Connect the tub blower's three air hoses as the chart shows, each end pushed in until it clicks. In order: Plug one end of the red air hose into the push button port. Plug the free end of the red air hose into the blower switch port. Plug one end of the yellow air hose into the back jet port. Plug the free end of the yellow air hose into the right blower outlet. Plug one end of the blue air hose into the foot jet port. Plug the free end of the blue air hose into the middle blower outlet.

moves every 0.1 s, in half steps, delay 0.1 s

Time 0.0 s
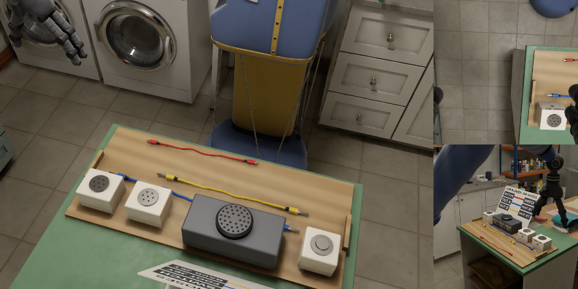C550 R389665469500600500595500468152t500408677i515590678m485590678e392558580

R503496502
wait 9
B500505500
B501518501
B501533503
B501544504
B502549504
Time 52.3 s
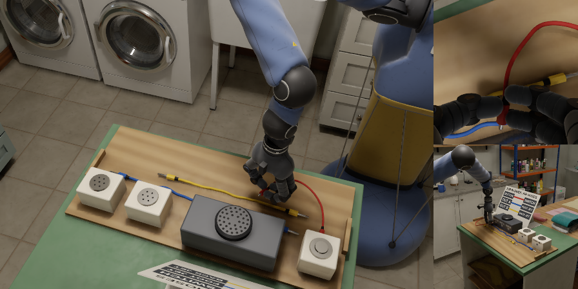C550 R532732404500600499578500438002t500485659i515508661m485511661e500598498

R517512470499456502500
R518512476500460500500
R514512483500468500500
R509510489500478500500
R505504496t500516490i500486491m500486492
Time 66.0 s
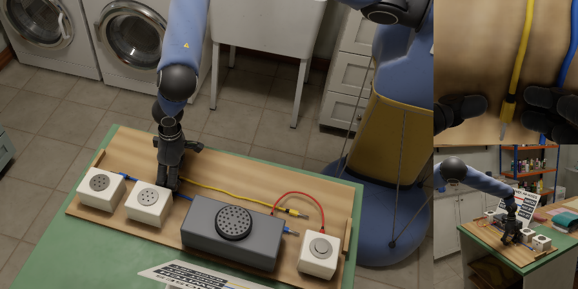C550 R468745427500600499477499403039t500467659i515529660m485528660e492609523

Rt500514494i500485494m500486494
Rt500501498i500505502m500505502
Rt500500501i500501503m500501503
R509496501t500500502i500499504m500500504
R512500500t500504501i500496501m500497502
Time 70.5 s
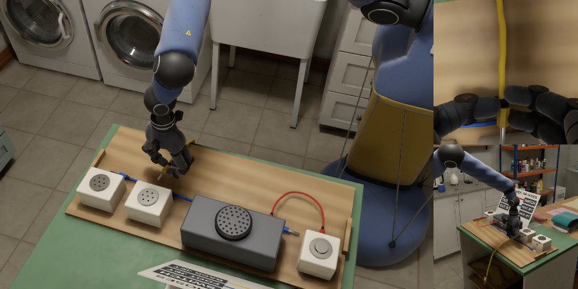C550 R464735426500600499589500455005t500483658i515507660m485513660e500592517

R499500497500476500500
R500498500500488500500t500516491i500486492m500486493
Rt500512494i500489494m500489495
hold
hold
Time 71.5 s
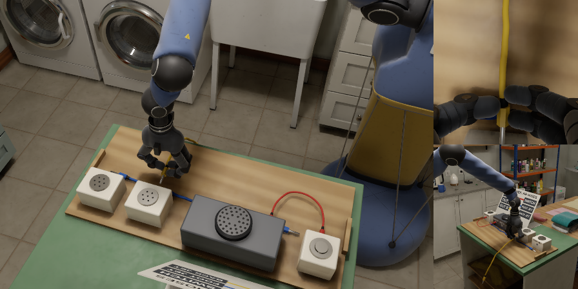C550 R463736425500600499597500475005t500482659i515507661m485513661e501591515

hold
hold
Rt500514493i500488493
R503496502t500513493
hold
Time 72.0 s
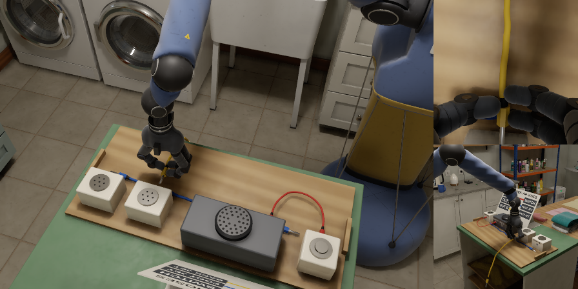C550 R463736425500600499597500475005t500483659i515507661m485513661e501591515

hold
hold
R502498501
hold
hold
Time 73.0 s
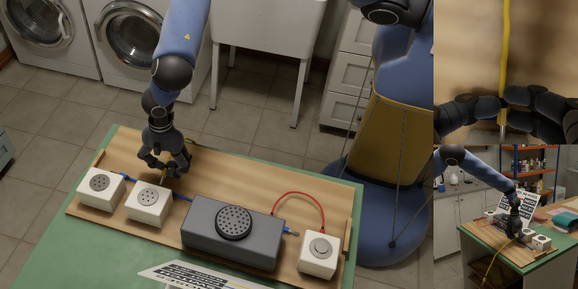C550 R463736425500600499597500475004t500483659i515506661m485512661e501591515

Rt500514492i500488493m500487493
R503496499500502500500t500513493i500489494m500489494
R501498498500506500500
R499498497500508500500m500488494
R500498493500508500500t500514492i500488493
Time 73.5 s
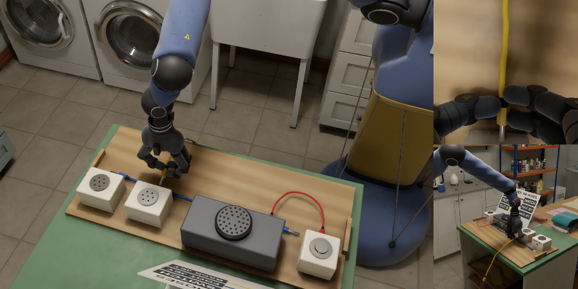C550 R463736425500600499596500473004t500483659i515506661m485512661e501591515

R499496490500506500500i500489493
R498496489500506500500
R497498491
R500502493
R500502493
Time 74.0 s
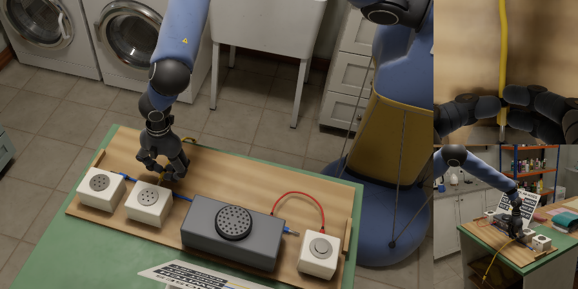C550 R462737423500600499594499467004t500483659i515506661m485512661e500592512

R500500493
R500500493
R500498493i500488493
R499496490499500502500t500516491i500487492m500486493
R499494487t500517490i500486491m500485492
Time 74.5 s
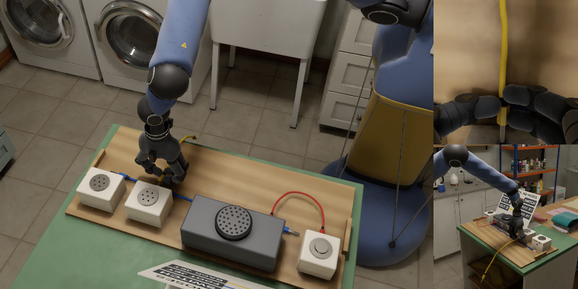C550 R461738421500600499594499467004t500483659i515506661m485512661e500593510

R496494483t500518489i500485490m500484491
R503498499500500500500
R503496502
hold
hold
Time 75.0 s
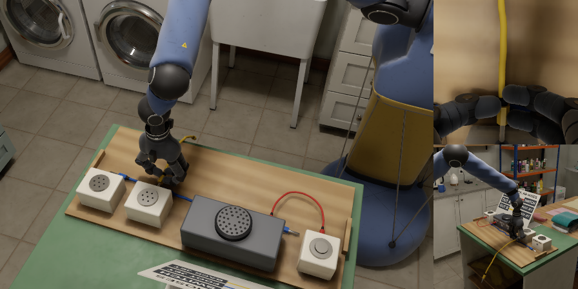C550 R461738421500600499594500467003t500483659i515505661m485512661e500593510

hold
hold
R503496499
hold
R504496500
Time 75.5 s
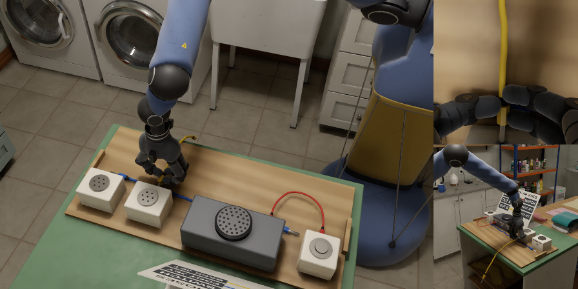C550 R461738421500600499594500467003t500483660i515505661m485512661e500593510

hold
Ri500486491m500485492
R502496501t500514492i500489493m500488494
hold
hold
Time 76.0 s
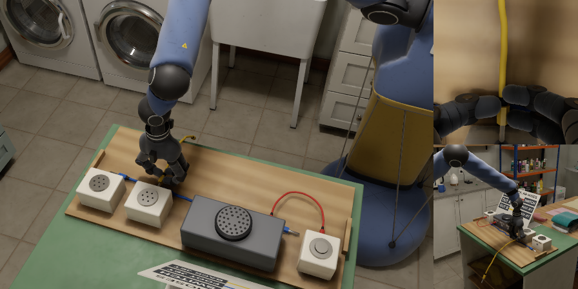C550 R462738421500600499594500467003t500483660i515505661m485512661e500593510

hold
hold
hold
hold
Ri500488493m500487493
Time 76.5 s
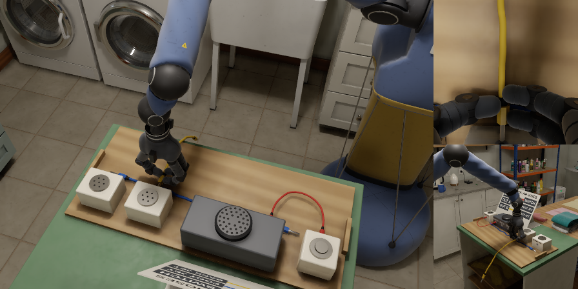C550 R461738421500600499594500467003t500483660i515505661m485512661e500593510

hold
Rt500516490i500487492m500486492
hold
Rt500515492i500488493m500487493
hold
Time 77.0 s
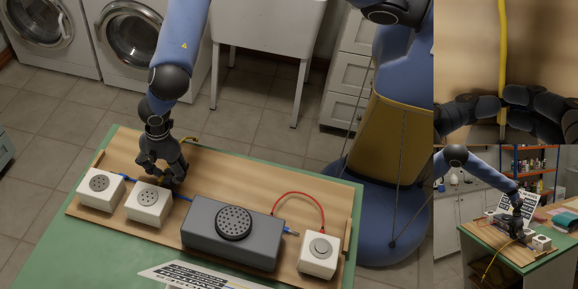C550 R461738421500600499594500467003t500483660i515505661m485512662e500593510

Rt500515490i500487492
Rt500516490m500486492
hold
Rt500515491i500488493m500487493
hold
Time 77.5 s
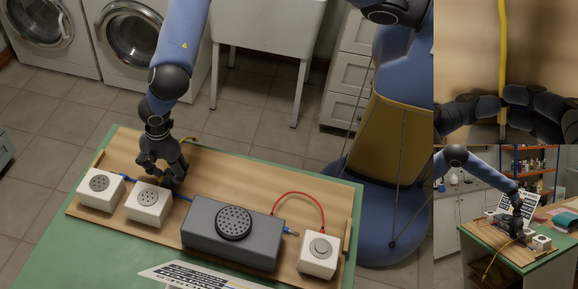C550 R462738421500600499594500467003t500483660i515505662m485512662e500593510

Ri500488492m500486492
hold
hold
Rm500487493
Rt500516490i500487492m500486492
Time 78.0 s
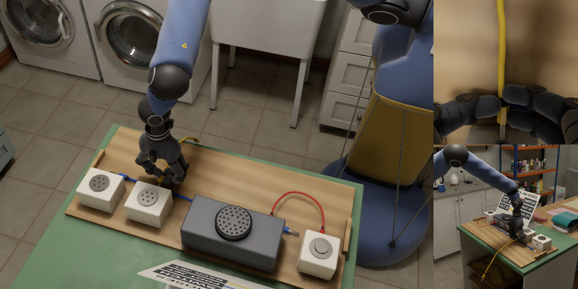C550 R461738421500600499594500467003t500483660i515505662m485512662e500593510

Rt500515491i500488493m500487493
hold
hold
hold
hold
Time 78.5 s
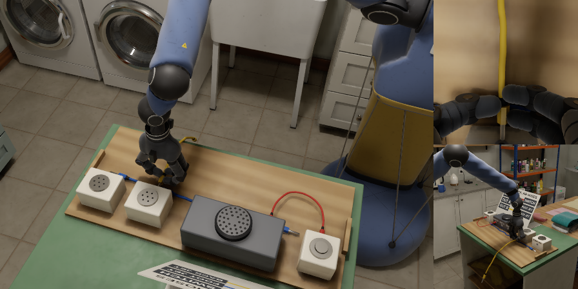C550 R461738421500600499594500467003t500483660i515505662m485512662e500593510

hold
R506496509
R510494518
R510494521
R509496520
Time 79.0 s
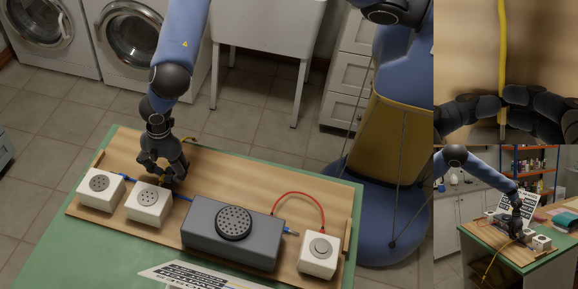C550 R462738423500600499594500467003t500483660i515505662m485512662e500593512

R507498512
hold
hold
hold
hold
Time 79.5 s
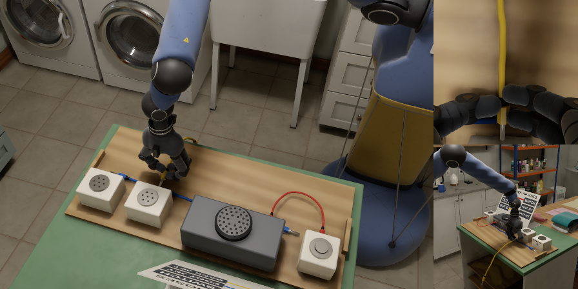C550 R463738425500600499594500467003t500483660i515505662m485512662e500593514

hold
R503494502
R502494504
hold
Rt500516490i500487491m500486492
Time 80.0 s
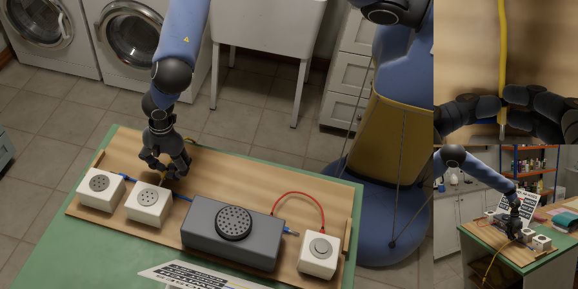C550 R463738425500600499594500467003t500483660i515505662m485512662e500593515

Rt500515491i500488492
hold
hold
hold
hold
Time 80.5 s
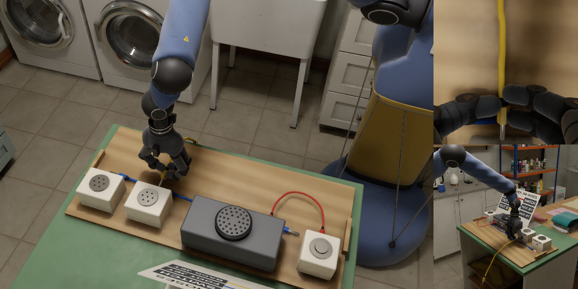C550 R463738425500600499594500467003t500483660i515505662m485512662e500593515

hold
hold
hold
Rt500516490i500487491
hold
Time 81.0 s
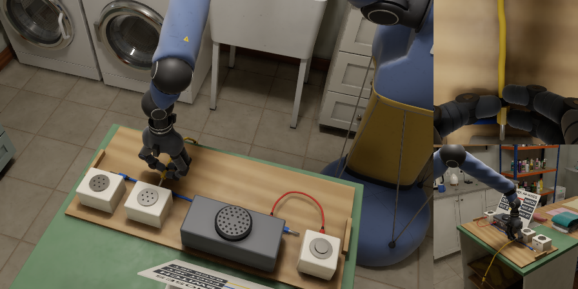C550 R463738425500600499594500467003t500483660i515505662m485512662e500593515

Rt500515491i500488492
hold
hold
R503492499500502500500
R504488498499506502500
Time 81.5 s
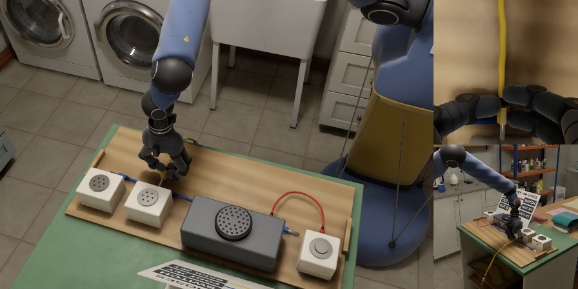C550 R463738425500600499594500467003t500483660i515505662m485512662e500593515

R505488496499508502500
R503488495497506501500t500515490
R502488494497506501500t500515491
R502490494499506502500
R501492491500506500500
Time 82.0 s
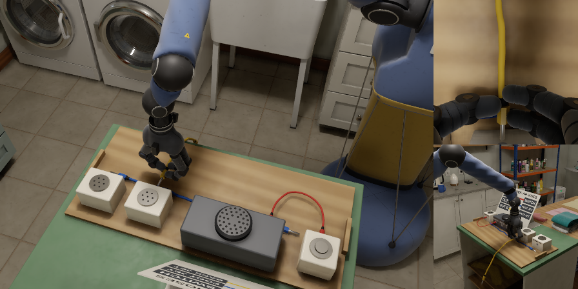C550 R463736424499600497592500461003t500483660i515505662m485512662e500593516

R501492491500504500500
R500496493
R500500493
R500502493
R500500493
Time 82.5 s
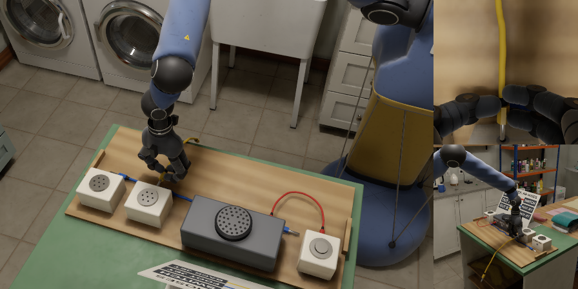C550 R463735421499600497591500459003t500483661i515505662m485512662e500593514

R500498493
R500496493
R500496493
R500496493497500501500t500516490i500487492
R500496493t500515490i500488492
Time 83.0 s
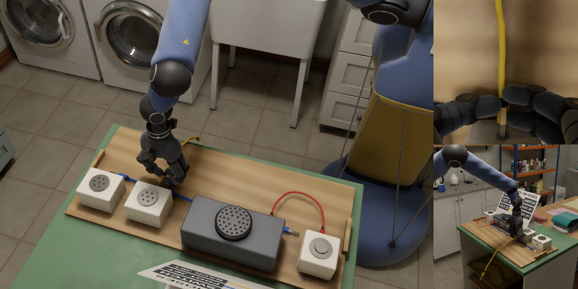C550 R462736419499600497591500459003t500483661i515505662m485512662e500593511

R500496493497500501500
R498496492t500516490
R498496489t500518489i500486491m500484491
R499494487499500502500t500519487i500485490m500483490
R499494487t500520487
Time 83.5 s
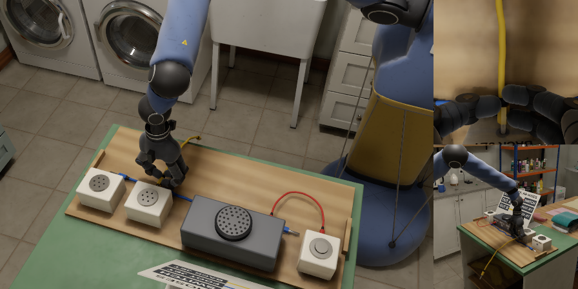C550 R461736418499600496591499459003t500483661i515505662m485512662e499594511

R497494486
R498494484i500485490m500482490
R500494486
R499494487
R502496501500500500500
